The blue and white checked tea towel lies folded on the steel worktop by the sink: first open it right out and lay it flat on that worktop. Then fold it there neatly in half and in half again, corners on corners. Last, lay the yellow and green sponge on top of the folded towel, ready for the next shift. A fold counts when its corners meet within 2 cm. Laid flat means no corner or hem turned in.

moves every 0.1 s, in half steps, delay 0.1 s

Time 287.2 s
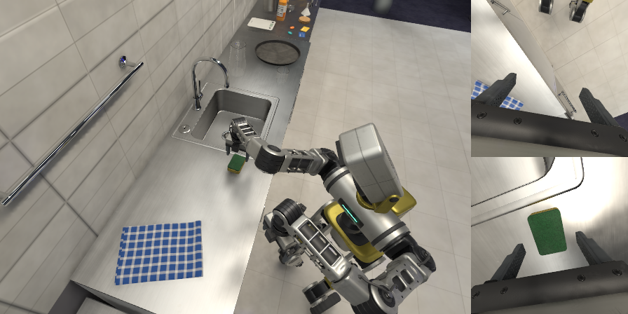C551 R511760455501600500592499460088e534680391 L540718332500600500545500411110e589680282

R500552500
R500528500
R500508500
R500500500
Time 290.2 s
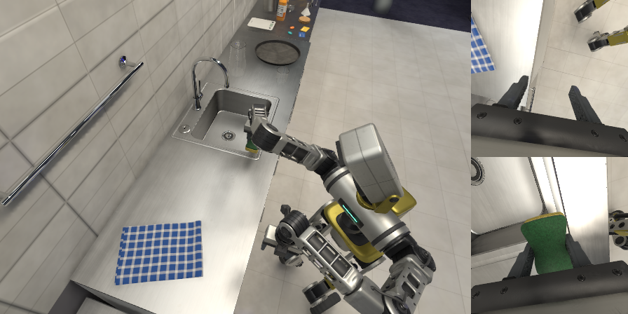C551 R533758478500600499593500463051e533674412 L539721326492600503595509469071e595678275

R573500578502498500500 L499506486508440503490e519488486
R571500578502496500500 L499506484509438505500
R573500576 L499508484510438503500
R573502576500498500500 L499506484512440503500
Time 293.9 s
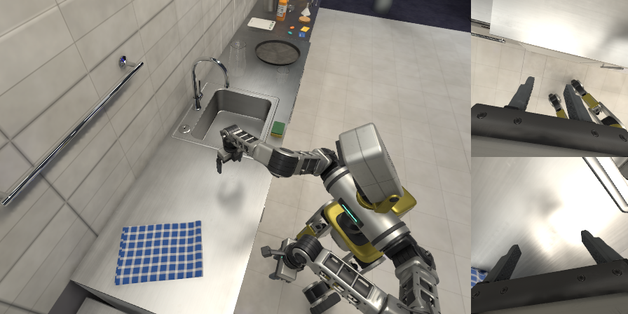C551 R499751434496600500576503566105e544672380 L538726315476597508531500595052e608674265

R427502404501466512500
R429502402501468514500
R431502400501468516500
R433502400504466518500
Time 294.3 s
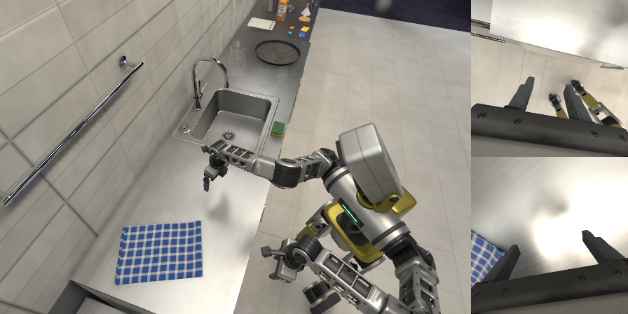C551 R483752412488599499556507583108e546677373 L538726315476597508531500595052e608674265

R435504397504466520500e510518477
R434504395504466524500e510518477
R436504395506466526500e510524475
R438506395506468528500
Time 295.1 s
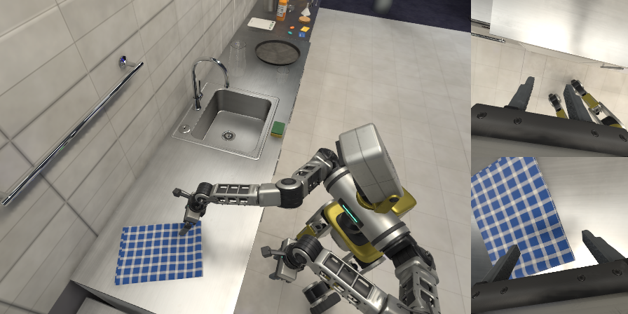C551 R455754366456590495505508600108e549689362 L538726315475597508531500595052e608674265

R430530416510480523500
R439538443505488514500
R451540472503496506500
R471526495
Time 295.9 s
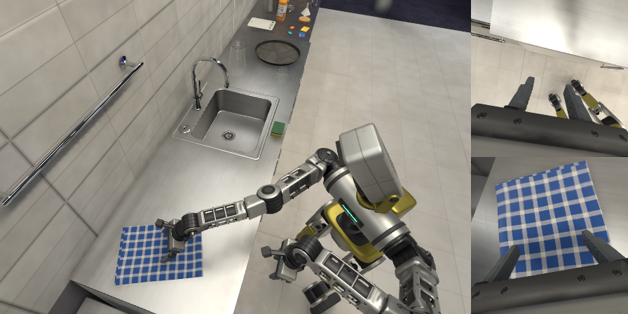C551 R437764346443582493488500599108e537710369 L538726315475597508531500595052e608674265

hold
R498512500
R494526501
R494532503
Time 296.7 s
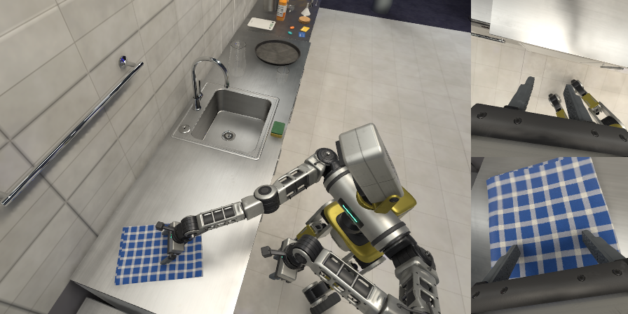C551 R436771346443582493488500599108e535715372 L538726315476597508531500595052e608674265

hold
hold
R500508500
R500512500
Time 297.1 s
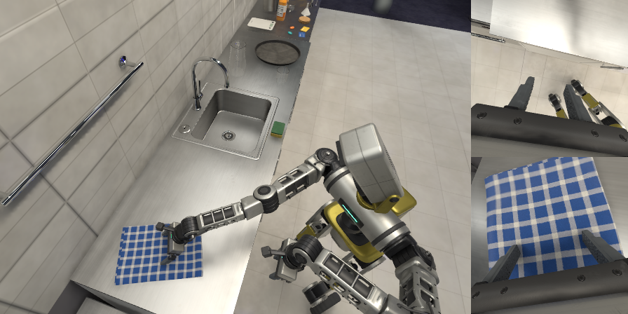C551 R436772346443582493488500599108e535716373 L538726315475597508531500595052e608674265

hold
hold
R520510524503492484500
R544508546505480467500
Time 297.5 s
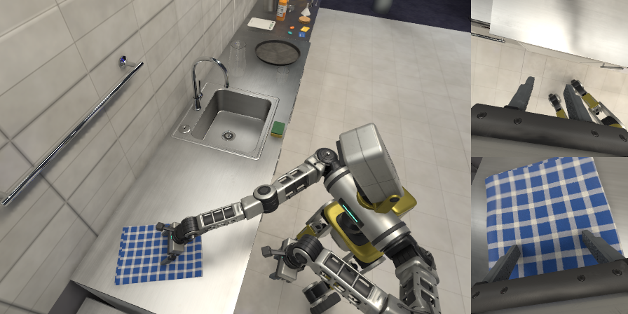C551 R436772347444582493487500599108e535716373 L538726315475597508531500595052e608674265

R560508559508474457500
R566508564512470453500
R568508568516466452500
R571508572518464452500
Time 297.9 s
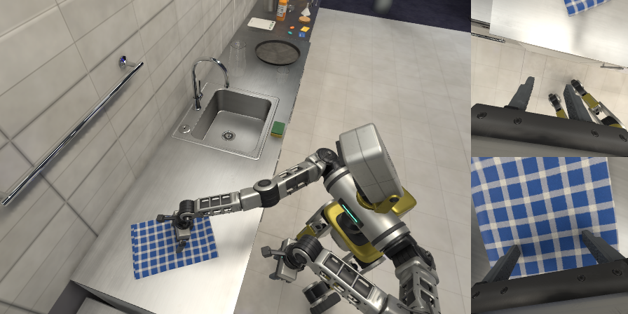C551 R447772358469594490471500596108e534708374 L538726315476597508531500595052e608674265

R571506572519464460500
R567506570516464472500e507468491
R566504564511464485500
R564504563505462493500
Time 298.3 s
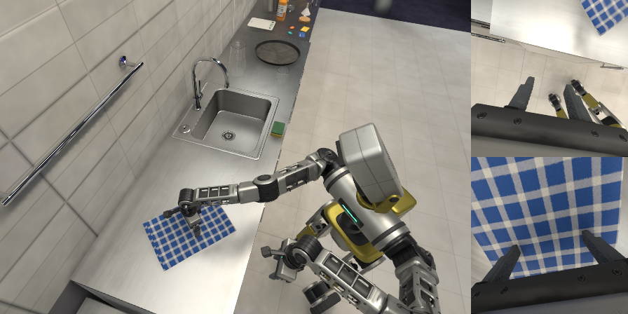C551 R463773374498600499443500582108e533703376 L538726315476597508531500595052e608674265

R564502565502460496500
R562502565500458498500
R560502563500454500500
R560502561502452498500
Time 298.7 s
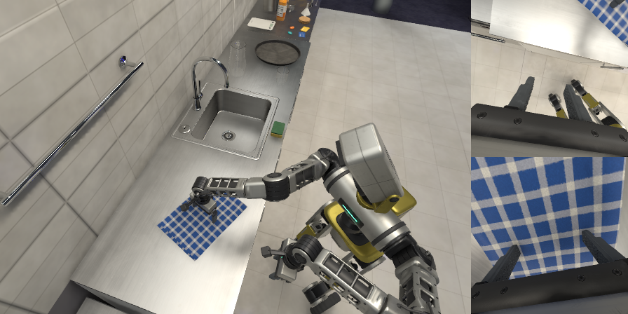C551 R476773388500600499421500561108e540692371 L538726315476597508531500595052e608674265

R558502559502446498500
R551502556500442500500
R540502545500440500500
R527498532502442498490
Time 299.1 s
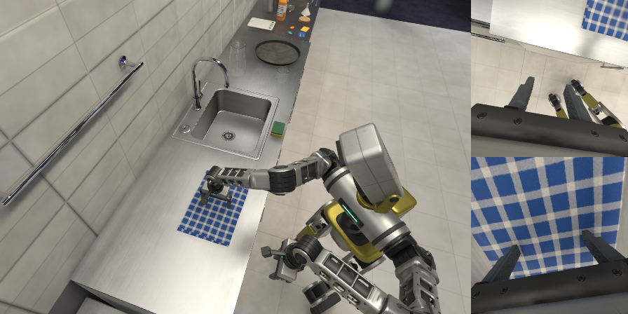C551 R487773399500600500404500530108e544682372 L538726315476597508531500595052e608674265

R511476513502472498490
R496452496500510500490
R482450478500540500480
R471466462500558500465
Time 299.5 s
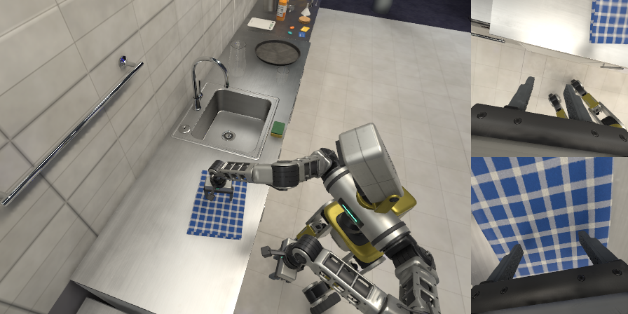C551 R490766402500600500401500514083e546677373 L538726315476597508531500595052e608674265

R464482453500564500500
R463492451500566500484
R463496449500566500500
R461500449500566500500
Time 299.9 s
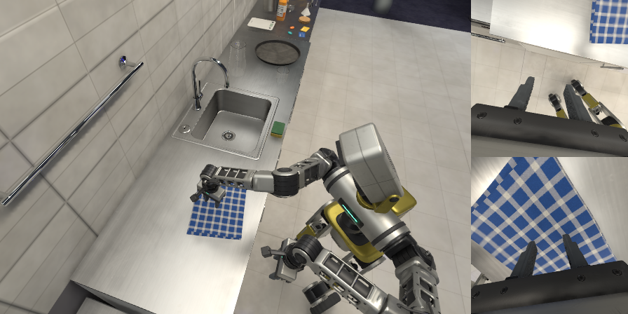C551 R482763392500600500419500559046e546682369 L538726315476597508531500595052e608674265

R461502451500566500500
R461500451500566500500
R461500451500566500500
R463500451500566502500
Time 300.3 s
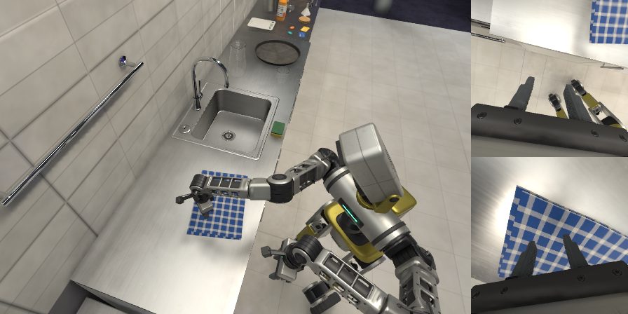C551 R475763382501600500452500588046e543690368 L538726315476597508531500595052e608674265

R463500451500564502500
R468500457500558500500
R480502476498536500500
R493500493
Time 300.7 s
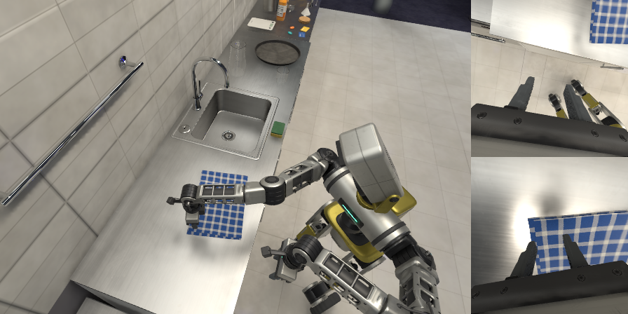C551 R466763371501600500500500600046e538698371 L538726315476597508531500595052e608674265

hold
hold
R490518505500506500500
R481534508500512500500
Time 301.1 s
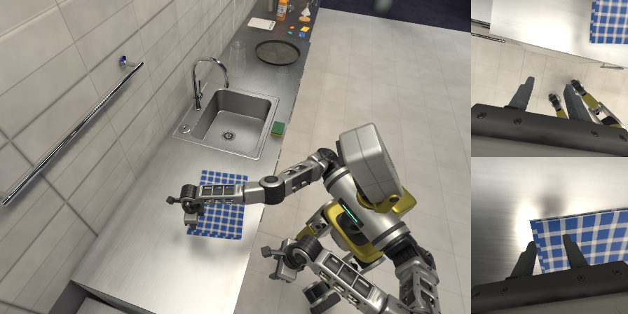C551 R466763371500600500503500600046e538698372 L538726315476597508531500595052e608674265

R479538510500512500500
R485534507500508500500
R490530505
R496524502500502500500
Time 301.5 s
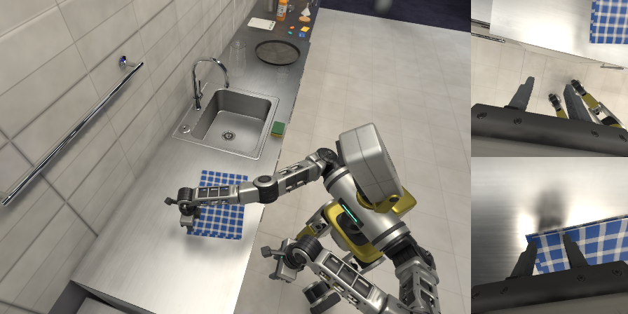C551 R462771373501600500510500599046e533704376 L538726315476597508531500595052e608674265

R500514500
R500504498500500500497
hold
hold
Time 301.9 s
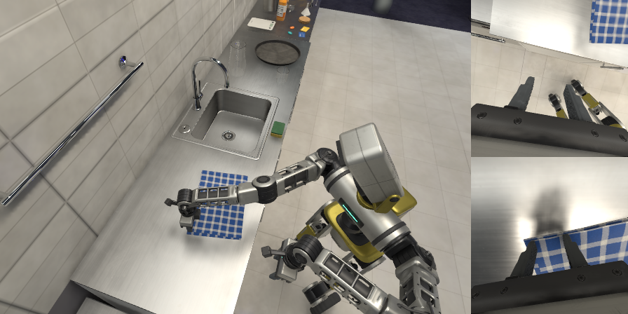C551 R462773373500600500511500599043e533706377 L538726315475597508531500595052e608674265

hold
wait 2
R500504500500500500490
R500502500500500500490
R500502500500500500494
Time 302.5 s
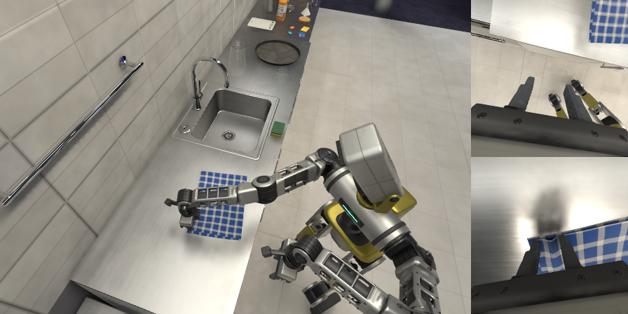C551 R462773373500600500511500599033e533706377 L538726315476597508531500595052e608674265

hold
R502504500500500500490
R502504500500500500490
R500502500500500500495
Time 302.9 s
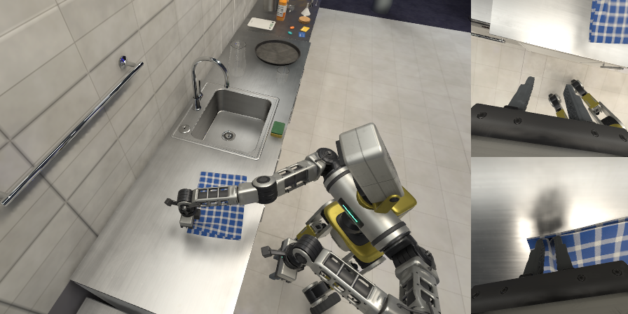C551 R462773373500600500511500599018e533706377 L538726315476597508531500595052e608674265

hold
R500504500500498500493
R500504500500498500493
hold
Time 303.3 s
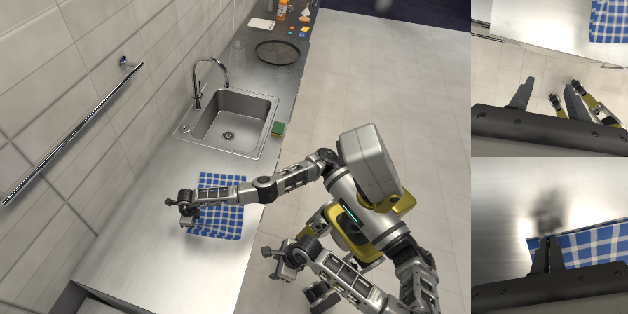C551 R462773373500600500511500599004e533706377 L538726315476597508531500595052e608674265

R502502498500500500495
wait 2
R500504500
hold
R500498502
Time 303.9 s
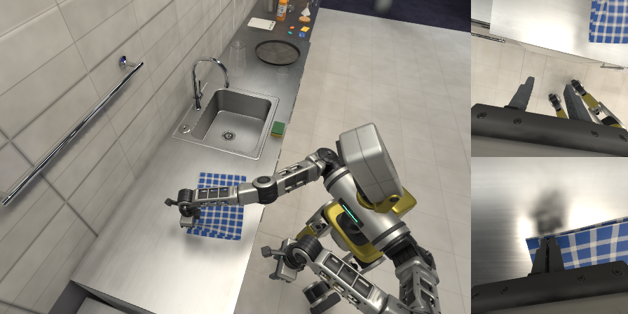C551 R462773373500600500511500599002e533706376 L538726315476597508531500595052e608674265

R501478512
R504454522
R504440526
R502444526
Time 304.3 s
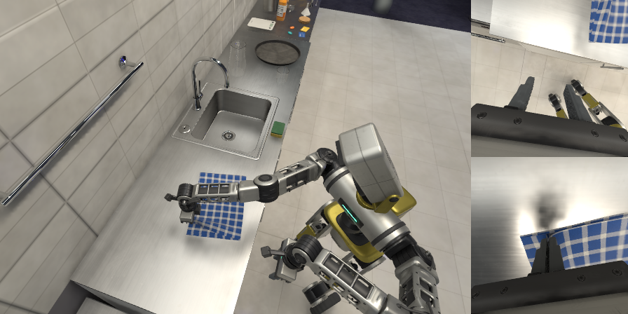C551 R462768376500600500511500599002e534703376 L538726315476597508531500595052e608674265

R502466518
hold
hold
hold
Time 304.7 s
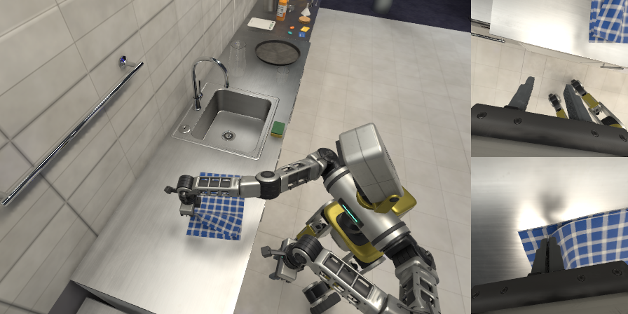C551 R463760379500600500511500599002e534698376 L538726315476597508531500595052e608674265

hold
R517474511500520500500e513468491
R534446523500540500500e530448477
R549426528500552500500
R553420533500560498500
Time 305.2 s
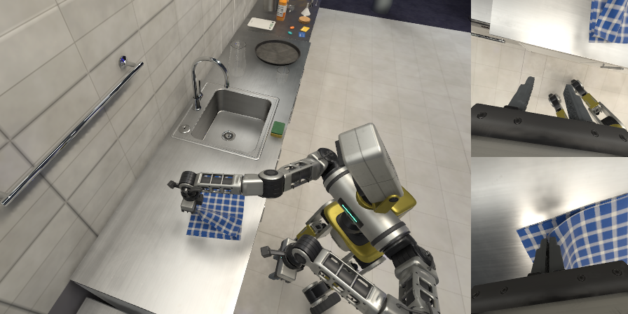C551 R466754382500600500525500597002e538692374 L538726315476597508531500595052e608674265

R554418537500564498500
R554420541502566498500
R550426548502566498500
R547434554500566500500
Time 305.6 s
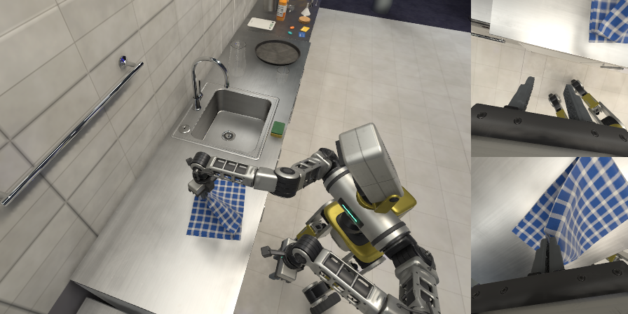C551 R478737390500600500567500574002e547681369 L538726315476597508531500595052e608674265

R542444561500566500500
R540448565500566498500
R536454567500566498500e503476516
R533460571502566498500e500478520 L498502504
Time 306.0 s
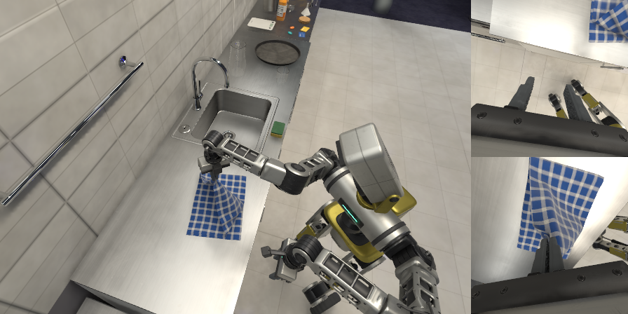C551 R488724403500600499595500532002e551675369 L538726315476597508531500595052e608674265

R533466575502566498500 L490514523500498500500
R533470575500566500500 L478530544500494500497
R533474575500566500500 L470542563500492500500
R537478575500566500500 L468546573500490500500
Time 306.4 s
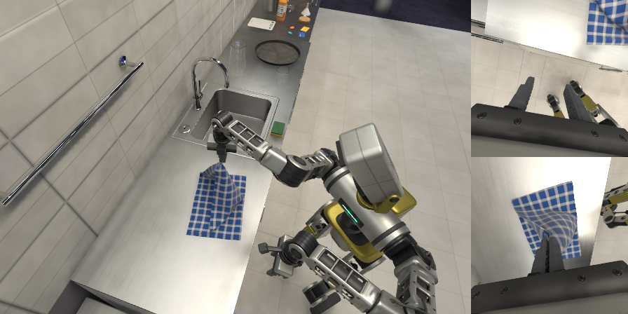C551 R495716419500600500598500482002e550671374 L536729320476597507529500596051e604675268

R541482573500566500500 L467548575500490500500
R542486570502566498500e490490525 L465550575500492502500
R546492568502566498500 L465550575500492502500
R552496568500566500500 L465550575500490500500e452516575
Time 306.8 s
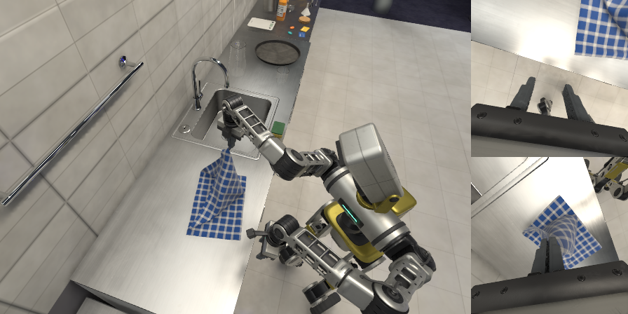C551 R504711435500600500577500436002e548669379 L528740336475597505522500597049e591677281

R556502565500566500500 L465550575500490500500
R558508565500566500500 L465548577500490502500
R560510563502564498500 L466550573502492502500
R562510561502564498500 L468550569502492502500
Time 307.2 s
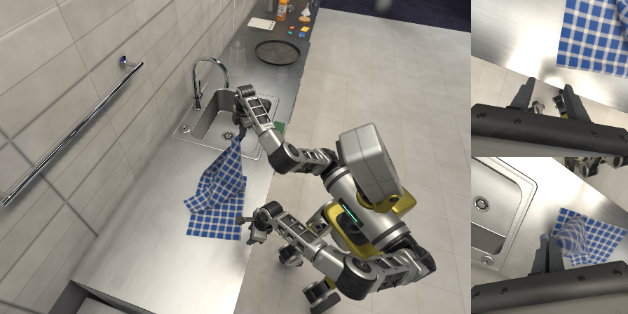C551 R516712450500600500536500407002e544669384 L521751353475597503515501599049e581682298

R555510553500558500500e483500534 L475546552
R544508544500546500500e487498531 L485540533500498500500
R526504526500526498500e492500519 L493524515
L496508504
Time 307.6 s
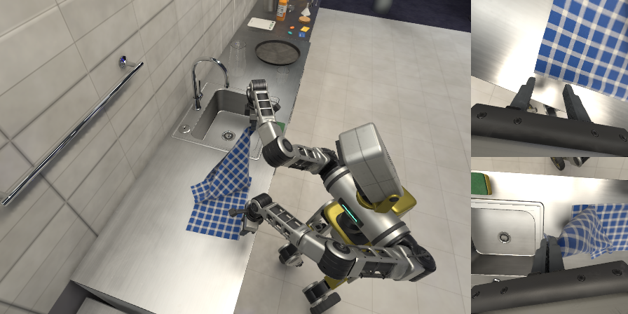C551 R528714462500600500493500400002e540670391 L515761365475597503511500599049e576690311

R500498500502502500500
hold
hold
hold
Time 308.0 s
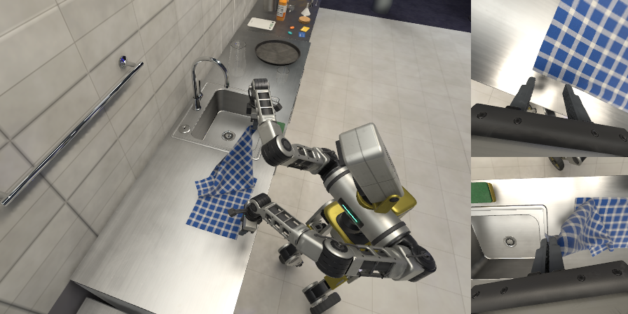C551 R529714463500600500489501401002e540670392 L515762366475597503511500599049e575691312

hold
hold
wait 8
L484518501500514500500
L470534503500526500500
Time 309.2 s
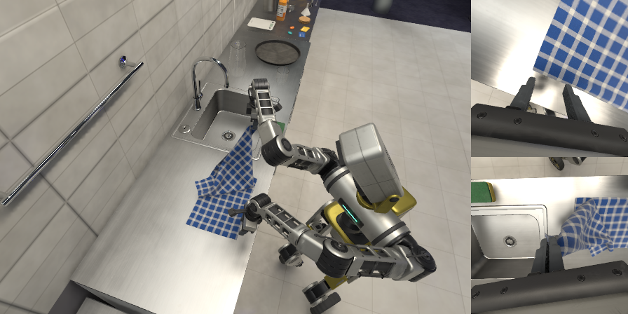C551 R529714463500600500489500401002e540670392 L514762366474597503512500599049e575691312

L468540503500528500500
L474536502500524502500
L484532501500514502500
L492528503500506500500
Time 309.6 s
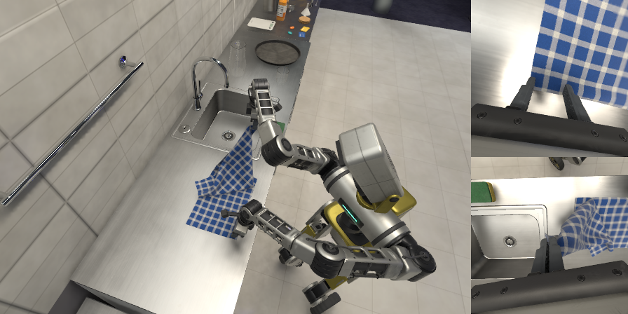C551 R529714463500600500489500401002e540670392 L508771366475597508531500595049e573700314

L496516500
L498506500500500500497
L500506500500500500490
L500506500500500500490
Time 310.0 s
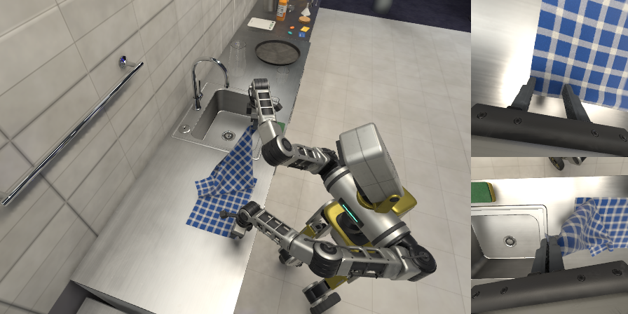C551 R529714463500600500489500401002e540670392 L507773366475597508532500595039e573703315

L502506500500500500496
hold
hold
hold
L502506500500500498490
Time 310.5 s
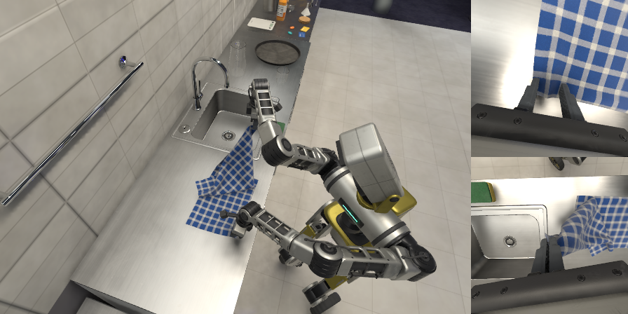C551 R529714463500600500489500401002e540670392 L507773366475596508533501594035e573703315

L502506500500500498490
L502506500502500498497
hold
hold
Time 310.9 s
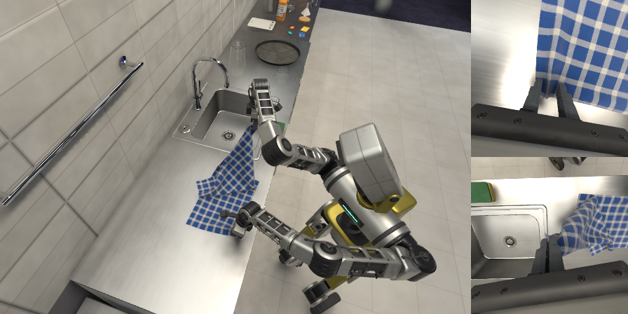C551 R529714463500600500489500401002e540670392 L507773366475597508533500594023e573703315

hold
L502506500500500500490
hold
L502506502500498498497
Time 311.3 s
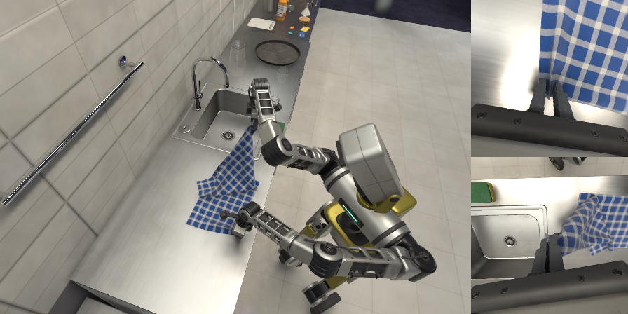C551 R529714463500600500489500401002e540670392 L507773366475597509533500594014e573703314

hold
L502504502500500500494
L502504500500500500494
hold
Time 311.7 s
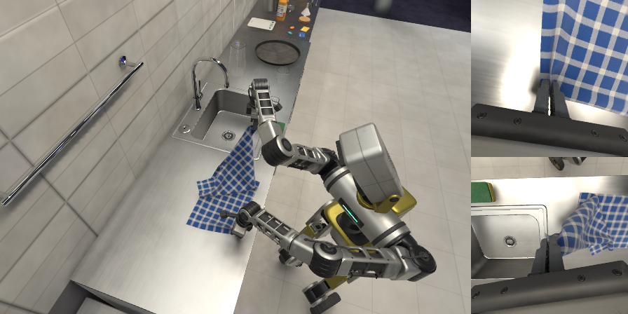C551 R529714463500600500489500401002e540670392 L507773366475597508533500595005e573703315

L500506500
hold
L500506500500500498490
hold
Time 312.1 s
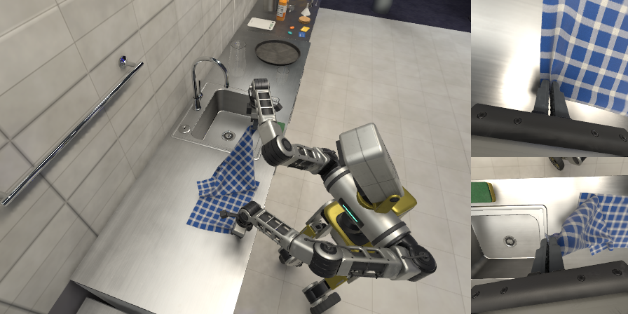C551 R529714463500600500489500401002e540670392 L507773366475597508533501594004e573703315

hold
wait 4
R495490490498498500500 L498484474502498498500
R490478481 L495462448502496498500
R487468471500498500500 L493442426500494498500
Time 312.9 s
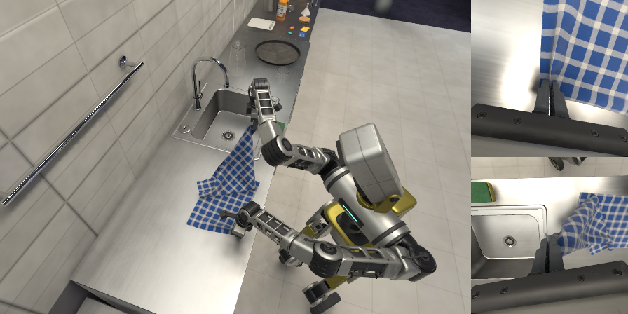C551 R529713462500600500489500401002e540670392 L507772365476597508533500594004e573702313

R487466469502496500500 L495434420500496496500
R487464469500496500500 L493432418499496494500
R485464469500496500500 L491432419499494494500
R487464471500496500500e525480486 L493430418
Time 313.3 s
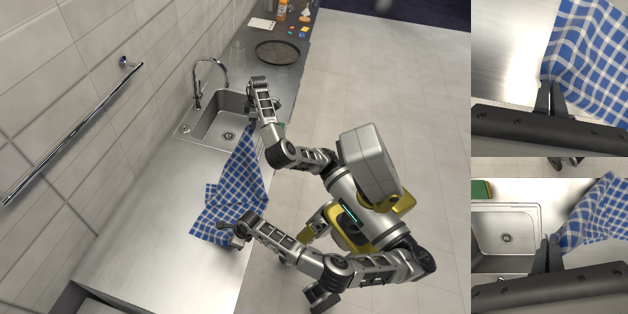C551 R526706455500600500492500400002e543669388 L506758348478597508529499596004e576695302

R491464471e533470487 L495428420500496498500
R500460474502498500500e527478488 L497426424500496498500
R506460477504498498500e519490488 L500422430
R514460481504500496500e517492488 L504416435500498500500
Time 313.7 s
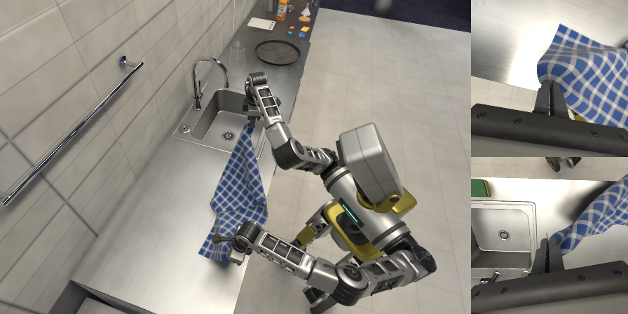C551 R524698450500600501494501400002e548664384 L504744332480598507527499596004e580689294

R523458486506504495500 L509412443500498502500
R533456491508504495500 L513408449501498506500
R539456492510504495500 L518406454501500506500
R548454496512506495500 L523402464503502508500
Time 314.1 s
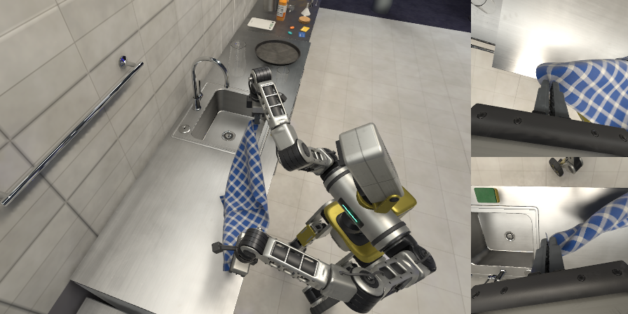C551 R529688446504600505493506400002e552663382 L506723317478597507525499597004e585681288

R556454501511508493500 L523402470503502510500
R563456506511508491500e523488492 L526400476503502510500
R567458508513510491500e525488492 L530400481503504510500
R573462511515510493500e515496489 L535402483501504510500
